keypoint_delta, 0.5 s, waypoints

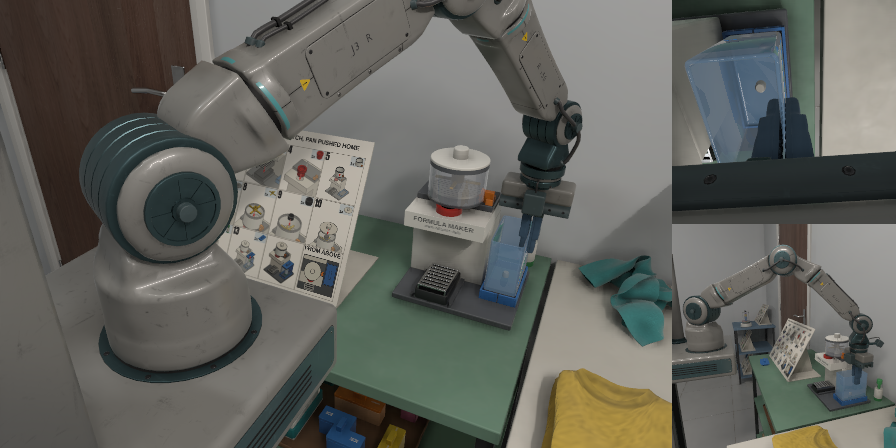R 336 472 806, 0 100 0, 89 0 -45, 2. Base. Camera 582, 0 47 88, 100 0 0

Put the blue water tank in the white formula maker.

R499502500504500497496500501
